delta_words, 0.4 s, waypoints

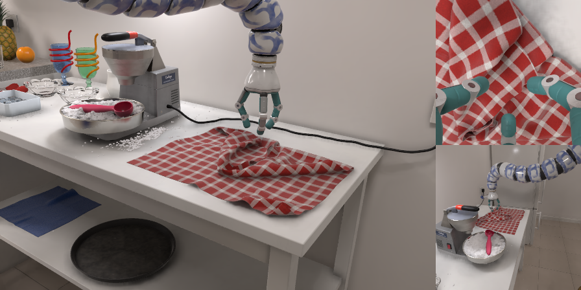R 116 323 982, -1 100 0, 87 1 -49, 48, tips 0 -32 147, 27 16 147, -28 16 146. Camera 406, 1 36 93, 100 -3 0

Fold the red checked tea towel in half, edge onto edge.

R right 10 down 8 near 2 cw 20 open 1t500500500i501500500m500500500
